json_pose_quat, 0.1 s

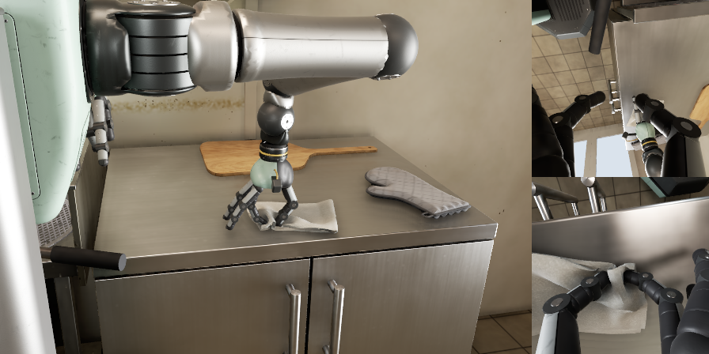R 382 -466 19, -1 4 -100, 5 100 4, 14, tips 0 -21 143, 23 88 140, 0 10 144, -23 90 138. L 290 -145 249, 12 -21 -97, 97 -16 16, 36, tips 0 28 145, 23 -102 130, 0 -26 147, -23 -103 129. Camera -601 -224 521, 91 -21 -37, -22 -97 2
{"right": {"position": [0.382, -0.466, 0.019], "rotation": [0.003, -0.027, -0.999, -0.020], "gripper": 0.014, "thumb": [0.000, -0.021, 0.143], "index": [0.023, 0.088, 0.140], "middle": [0.000, 0.010, 0.144], "ring": [-0.023, 0.090, 0.138]}, "left": {"position": [0.290, -0.145, 0.249], "rotation": [0.121, 0.760, 0.638, -0.019], "gripper": 0.036, "thumb": [0.000, 0.028, 0.145], "index": [0.023, -0.102, 0.130], "middle": [0.000, -0.026, 0.147], "ring": [-0.023, -0.103, 0.129]}}

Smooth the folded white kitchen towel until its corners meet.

{"right": {"position": [0.382, -0.466, 0.017], "rotation": [0.003, -0.027, -0.999, -0.022], "gripper": 0.019, "thumb": [0.000, -0.024, 0.145], "index": [0.023, 0.093, 0.137], "middle": [0.000, 0.015, 0.146], "ring": [-0.023, 0.093, 0.136]}, "left": {"position": [0.290, -0.146, 0.249], "index": [0.023, -0.103, 0.129], "middle": [0.000, -0.026, 0.146]}}
